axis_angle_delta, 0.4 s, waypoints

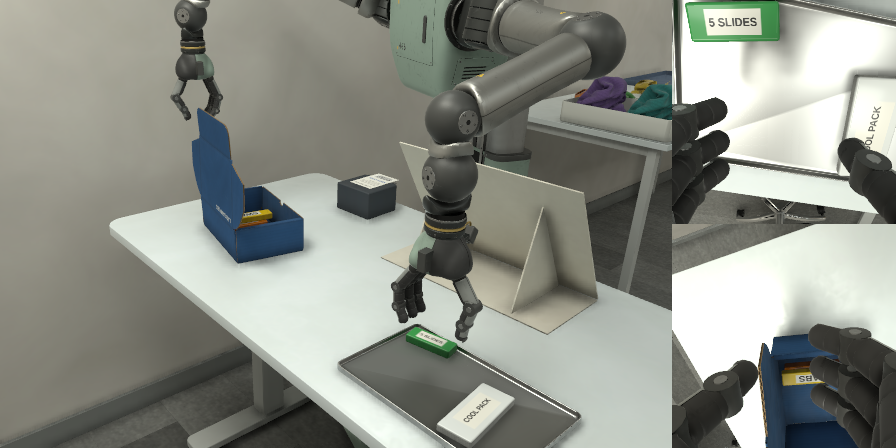R 623 -200 1016, 0 0 -100, -99 -13 0, 34, tips 0 -27 145, 23 25 146, 0 25 147, -23 25 147. L 391 646 863, 0 0 -100, -45 89 0, 73, tips 0 46 145, 23 -45 146, 0 -44 146, -23 -45 146. Base. Camera 822 1363 1361, -32 -87 -38, -94 34 2

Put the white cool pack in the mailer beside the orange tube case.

right position: 0.0 0.0 0.0; rotation: 0.99 0.13 0.05 0.1; gripper: 3.4; thumb: 0.0 0.0 0.0; index: 0.0 0.0 -0.1; middle: 0.0 0.0 -0.1; ring: 0.0 0.0 0.0
left position: -1.8 9.9 -3.5; rotation: -0.04 0.04 1.00 1.5; gripper: 7.3; thumb: 0.0 0.0 0.0; index: 0.0 -0.1 0.0; middle: 0.0 0.0 0.0; ring: 0.0 0.0 0.0
base: 0.0 0.0 0.0
